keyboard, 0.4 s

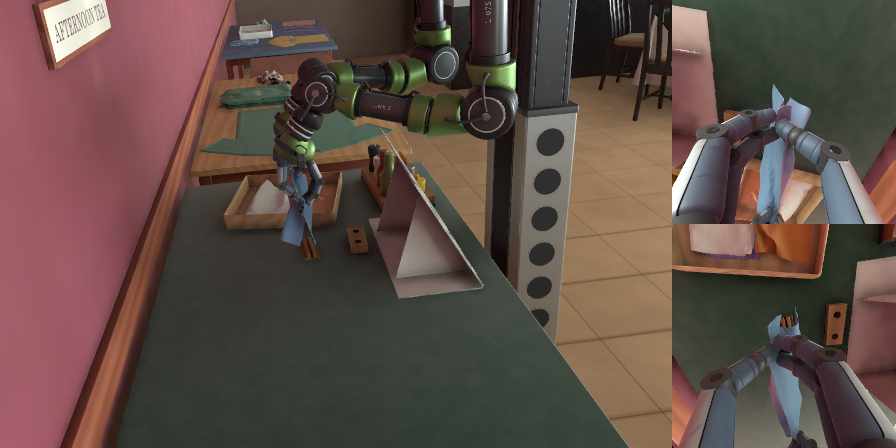R -135 540 1482, 1 100 0, 100 -1 7, 0, tips 0 -14 144, 12 -2 144, -12 -3 145. L -119 540 1295, 1 100 0, -99 1 -16, 0, tips 0 0 143, 12 -16 144, -12 -10 146. Base. Camera 743, -3 42 90, 100 7 0

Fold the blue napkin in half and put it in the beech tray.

B 5 -110 0.0
